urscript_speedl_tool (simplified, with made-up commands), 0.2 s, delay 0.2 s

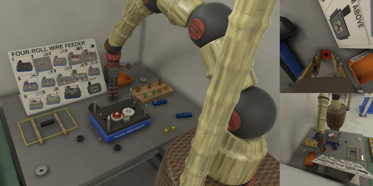R -91 701 992, 0 100 0, -20 0 98, 37. Base. Camera 726, 5 57 82, 100 -8 0

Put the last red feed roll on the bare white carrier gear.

speedl(in_tool([-0.019, -0.082, -0.165, 0.00, 0.00, -0.13]), a=5)
rq_move(200)
set_base([0.000, 0.000, 0.00])
